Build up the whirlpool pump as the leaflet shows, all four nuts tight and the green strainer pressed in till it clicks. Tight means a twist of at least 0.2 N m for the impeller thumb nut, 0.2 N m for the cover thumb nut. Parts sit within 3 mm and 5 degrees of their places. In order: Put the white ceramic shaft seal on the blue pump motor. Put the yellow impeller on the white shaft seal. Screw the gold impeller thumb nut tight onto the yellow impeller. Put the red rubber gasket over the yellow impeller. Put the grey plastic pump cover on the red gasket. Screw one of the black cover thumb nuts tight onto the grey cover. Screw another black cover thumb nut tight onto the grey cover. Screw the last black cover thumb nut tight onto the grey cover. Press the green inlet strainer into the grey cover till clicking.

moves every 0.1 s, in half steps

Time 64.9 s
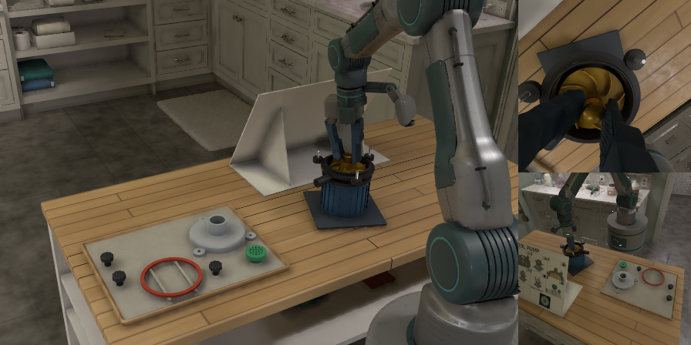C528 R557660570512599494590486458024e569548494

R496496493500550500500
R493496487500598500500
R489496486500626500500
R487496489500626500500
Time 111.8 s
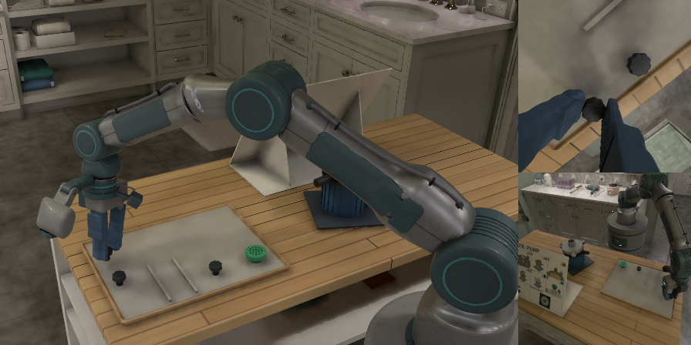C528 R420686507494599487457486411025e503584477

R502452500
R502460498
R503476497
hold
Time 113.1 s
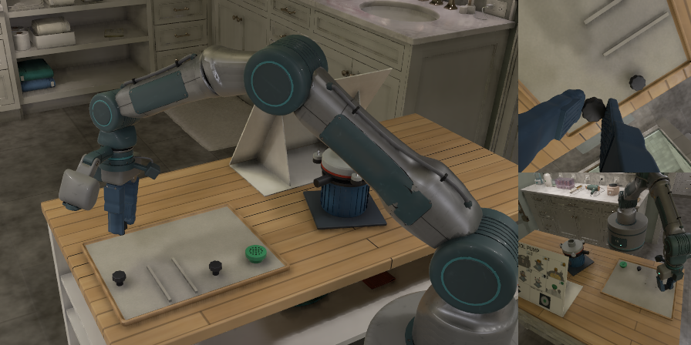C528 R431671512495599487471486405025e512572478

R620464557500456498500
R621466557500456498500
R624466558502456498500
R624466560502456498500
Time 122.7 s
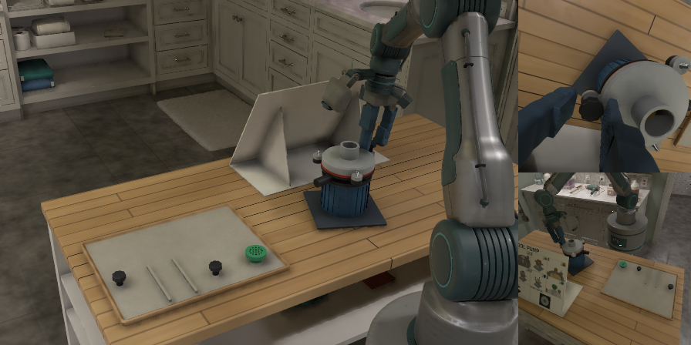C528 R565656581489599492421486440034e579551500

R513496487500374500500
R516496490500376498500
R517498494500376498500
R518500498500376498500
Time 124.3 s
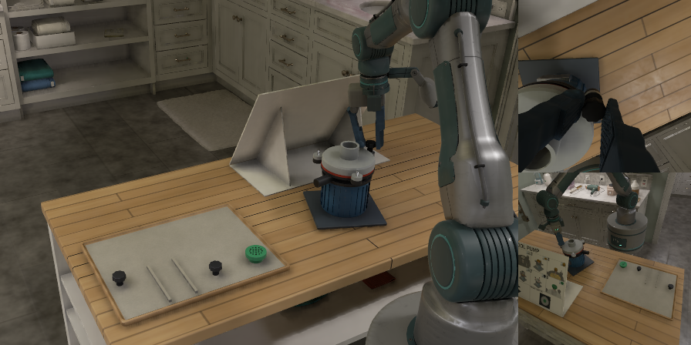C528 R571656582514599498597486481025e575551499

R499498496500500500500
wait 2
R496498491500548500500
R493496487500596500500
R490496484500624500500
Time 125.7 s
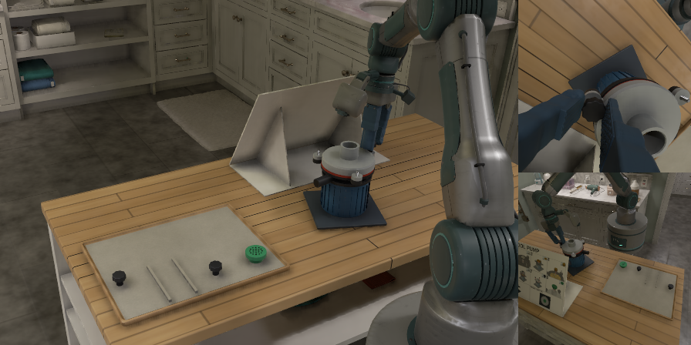C528 R565656581490599489431486429025e579552501

R490498508502624500500
R494498510502624500500
R496498511502624500500
R500498510502624500500
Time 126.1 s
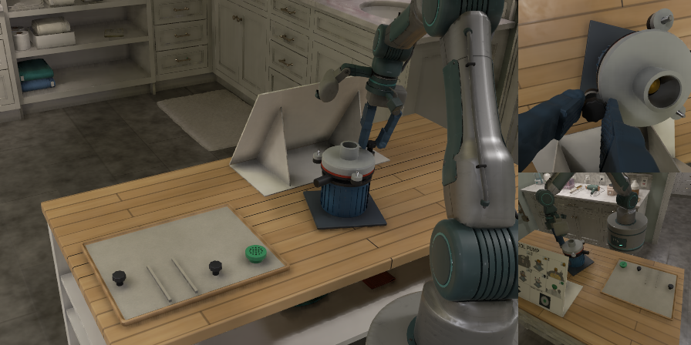C528 R564656583486599501401486507025e580550498

R502498510502626500500
R506498509500626500500
R508498506500624500500
R511498504500624498500
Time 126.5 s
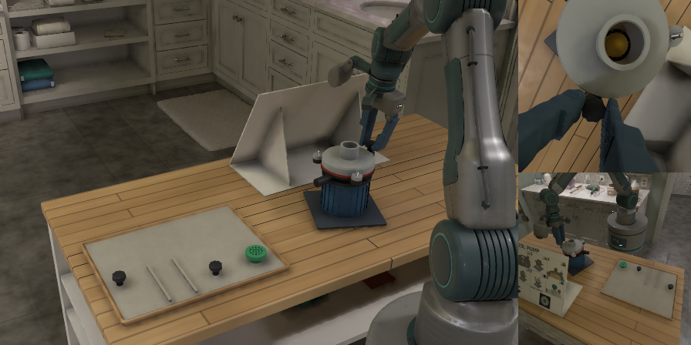C528 R566656586491599511442486580025e579548495

R513498501500624498500
R514498497500624500500
R515498495500624500500
R512498491500624498500
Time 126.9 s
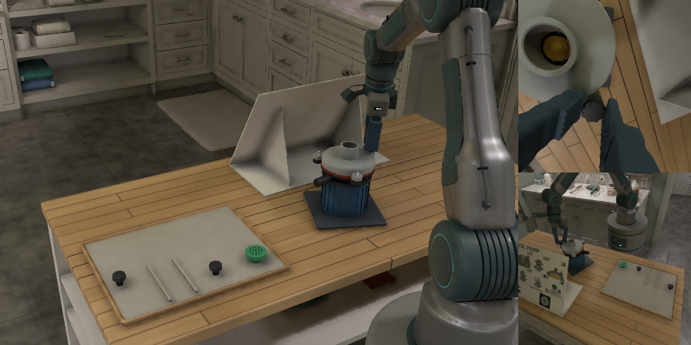C528 R569656586503599514523486596025e577547494

R512498489500624498500
R511498487498626498500
R509498486498618500500
R504498489500576500500
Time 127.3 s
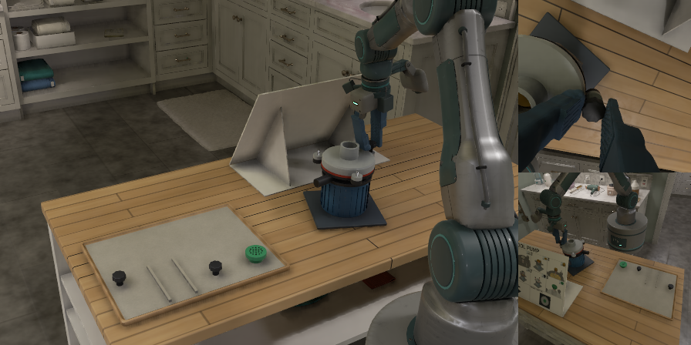C528 R571656585511599508583486555025e576548496

R501498494500530500514
R502496498498504500509
R504494499
R504494499500500500500
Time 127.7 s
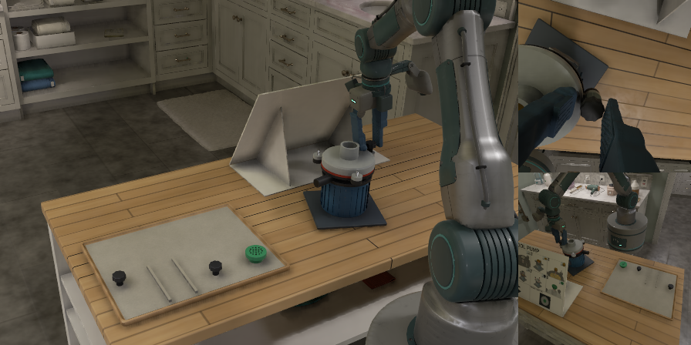C528 R572656585512599506589487543034e576549497

hold
R499498496
hold
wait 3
R497496503500452500500
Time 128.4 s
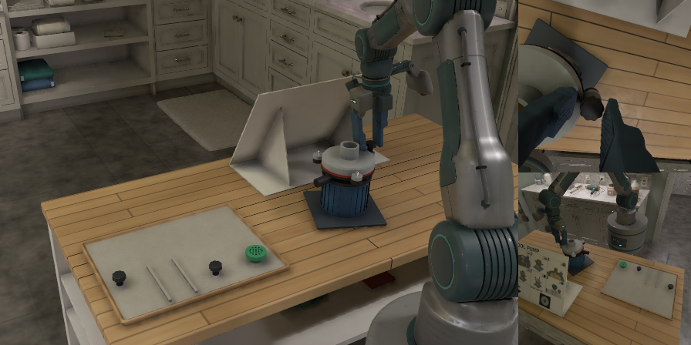C528 R572656585512599506589486543034e576549496

R492496508500402500500
R488496509500376500500
R485498507502376500500
R482498504502376500500
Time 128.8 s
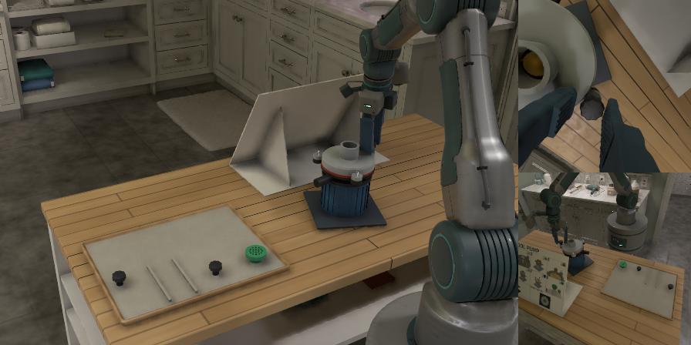C528 R570656586507599511546487588034e577548495

R482496500500374502500
R483496496500374502500
R484496493500376502500
R485496489500376500500
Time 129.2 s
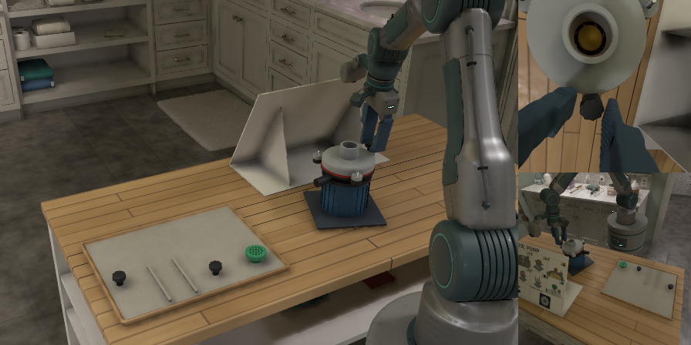C528 R566656587494599512453486587034e578547495

R486496485500374500500
R490498482500374502500
R494498481498376502500
R498498480498376500500
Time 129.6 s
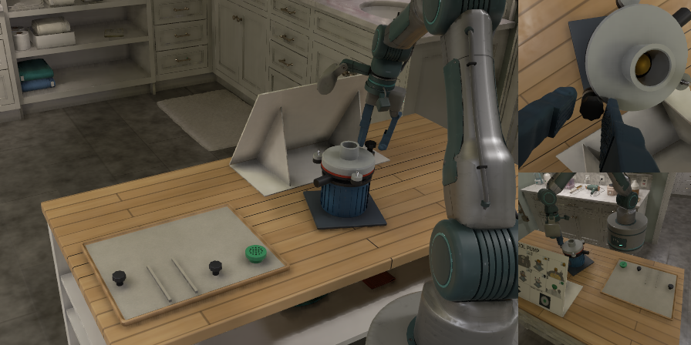C528 R564656584487599503403486521034e579549497

R499498480500376500500
R503498479500374500500
R508496480500374500500
R511498483498376500500
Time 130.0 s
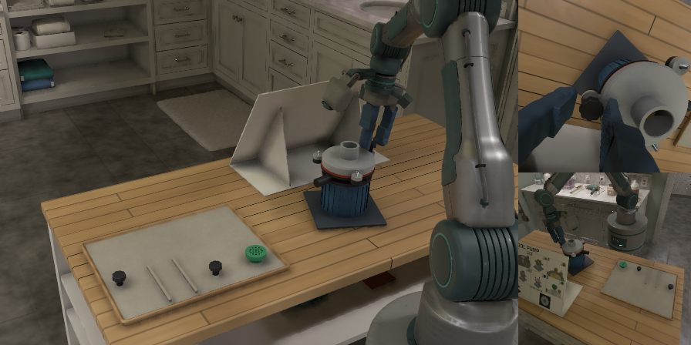C528 R565656580489599492422487439034e579551499

R513498487498376500500
R516500490500376498500
R517500492500376498500
R516500496500376498500
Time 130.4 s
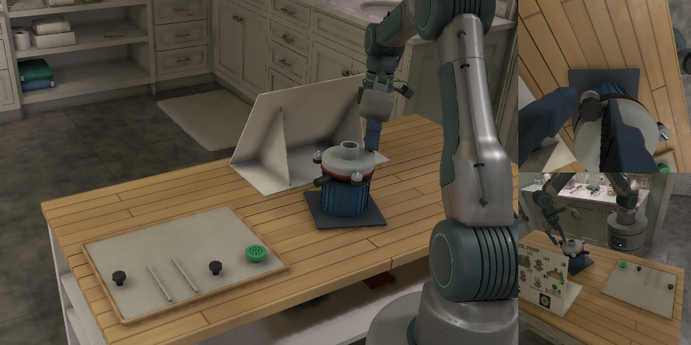C528 R568656579499599486496486401034e578552501

R515498501500376500500
R513498505500376500500
R514498507502376498500
R511498512502376498500
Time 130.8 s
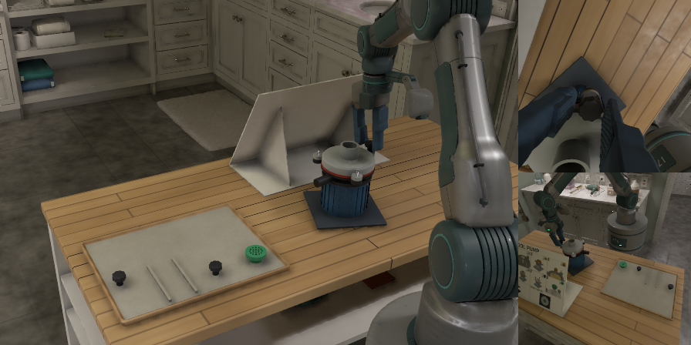C528 R571656580510599490573486433034e576552501

R507498513502382500500
R502498508500424500500
R497496503500468500477
hold
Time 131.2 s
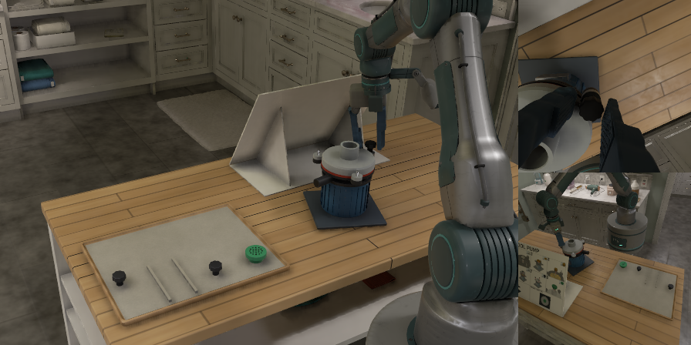C528 R572656582513599497597487482034e575551499

hold
R500498498502502500500
hold
hold
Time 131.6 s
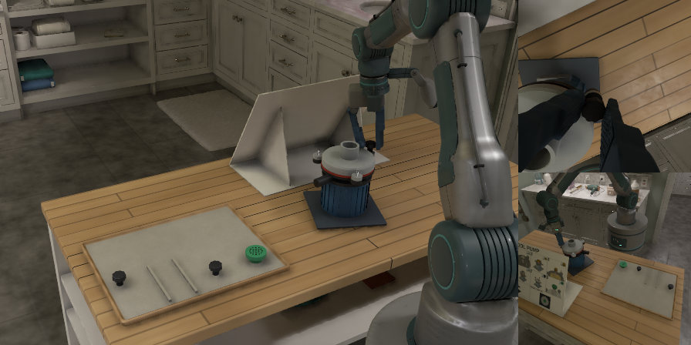C528 R571656582514599497597486482025e575551499

R498498492500548500500
R495498487500596500500
R491498486500624500500
R489496488500626500500
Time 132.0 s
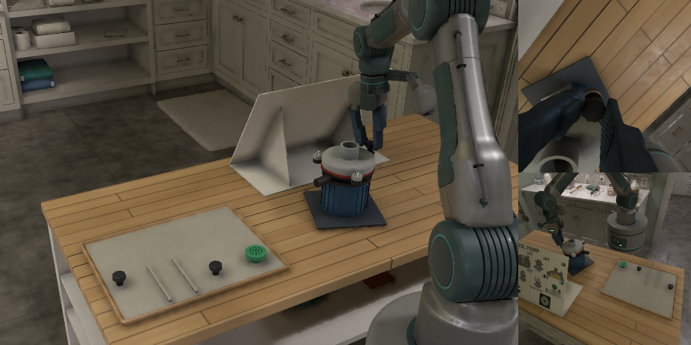C528 R571656581511599492582486444025e575552501

R486496491500626500500
R484496491500626500500
R485496495500626500500
R485496497500624500500
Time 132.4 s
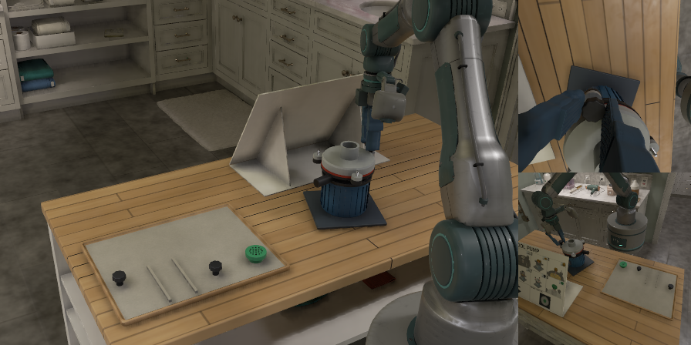C528 R568656580500599486498486401025e577553502

R486496501500624500500
R486496503500624500500
R489496505500624500500
R492496508500624500500
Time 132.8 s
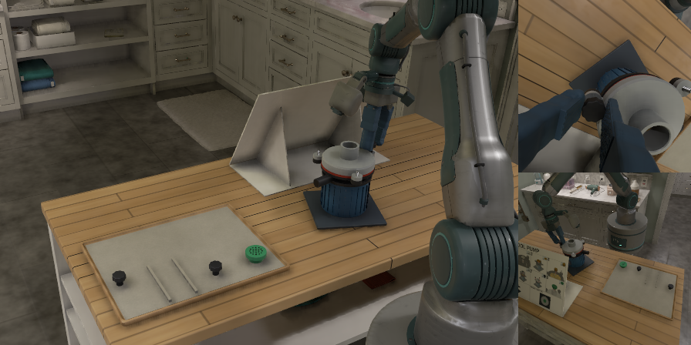C528 R565656581489599491424486437025e579552501

R494496510500626500500
R496496511500626500500
R500496510500624500500
R504498509500624500500
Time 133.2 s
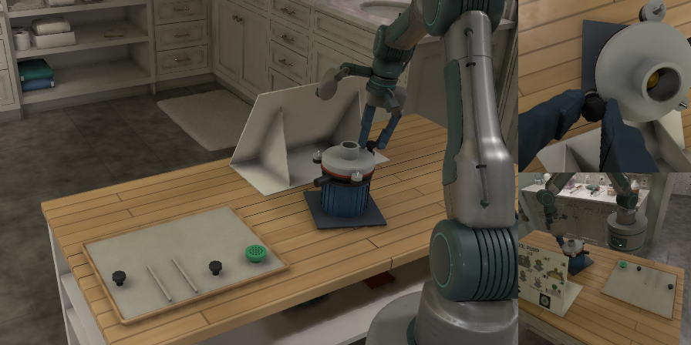C528 R564656584486599502403486518025e580549497

R506498509500624498500
R508498508500624498500
R510498506500624498500
R511500504500624498500
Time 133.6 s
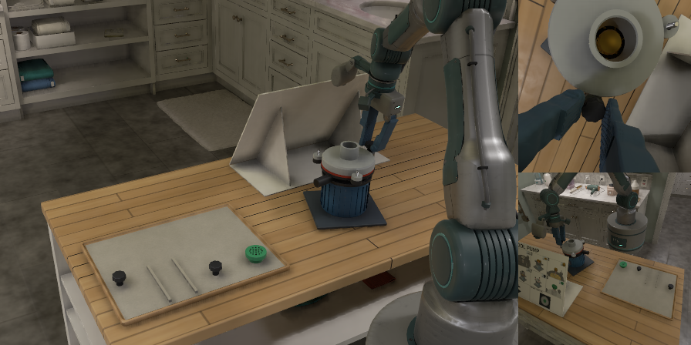C528 R566657586493599512450486586025e579547495

R513500501500626498500
R514500497500626498500
R513500495500624498500
R512500491500624500500
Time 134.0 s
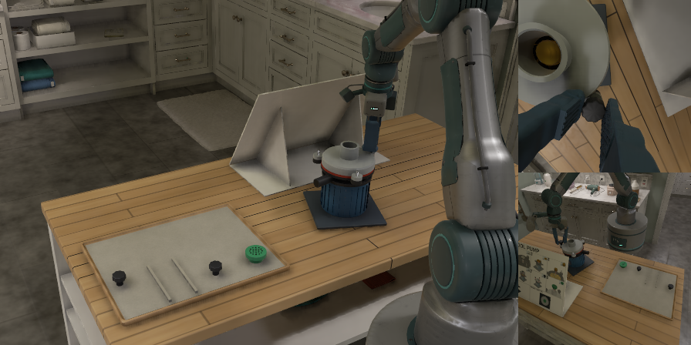C528 R569657586503599513524486596025e577547494

R510500490500624500500
R508500488500616500500
R504500491500576498500
R501500496500532498514
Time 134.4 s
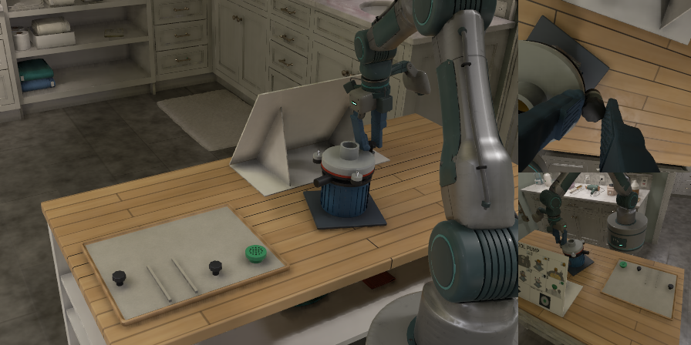C528 R571657585512599507588486545025e575549496

R502496498500506500509
R504494499
hold
R502494498
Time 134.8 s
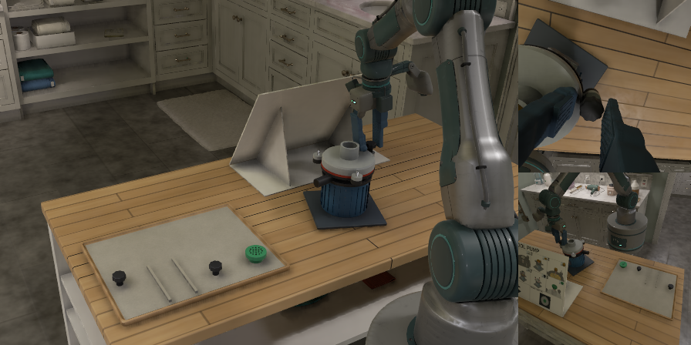C528 R572656585512599506589486543034e576549496

hold
hold
hold
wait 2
R495498503500452500500
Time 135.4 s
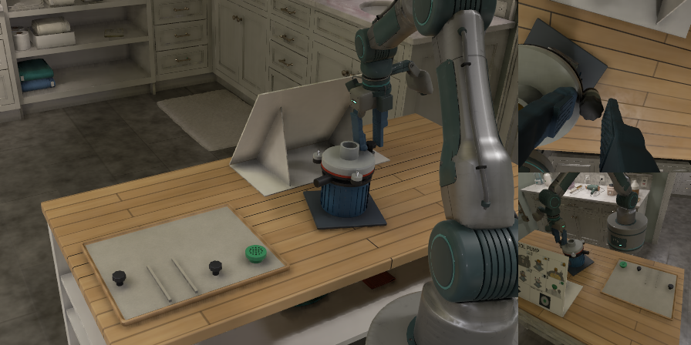C528 R572656585512599506589486543034e576549496

R491498506500404500500
R488496509500376500500
R485496505500374500500
R482496504500374500500
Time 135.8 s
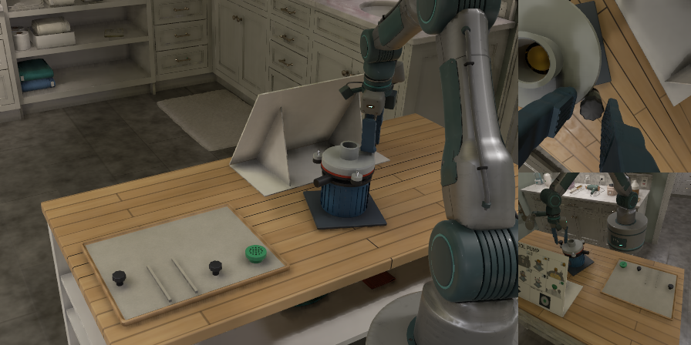C528 R569656587504599513526487596034e577548495

R482498500502376502500
R483496498502376502500
R486496491500376502500
R487496487500374500500
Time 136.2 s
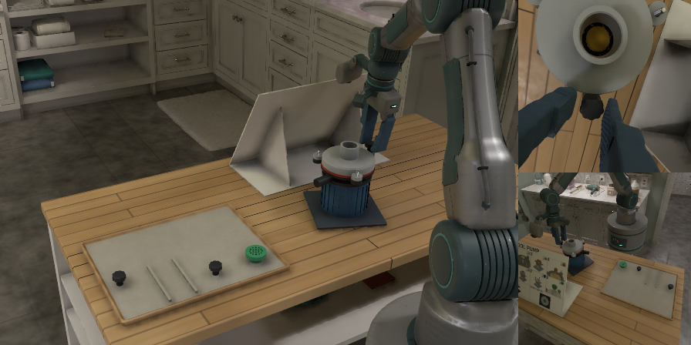C528 R566656586493599511444486582034e578547495

R486498485500374500500
R488498484500376502500
R492498483498376502500
R498498480498376500500
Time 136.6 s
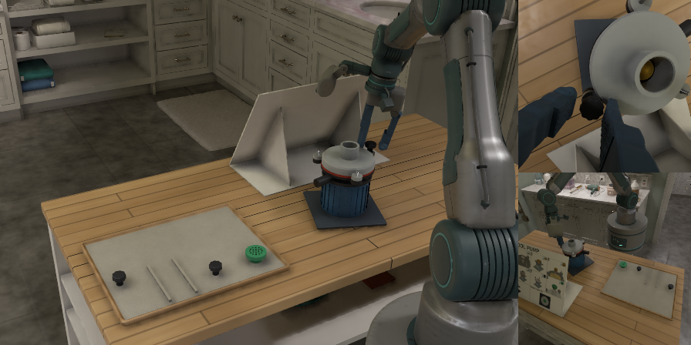C528 R564656584486599502402486510034e579549497

R501498479500374500500
R503498479500374500500
R506496480500376500500
R508498482498376498500
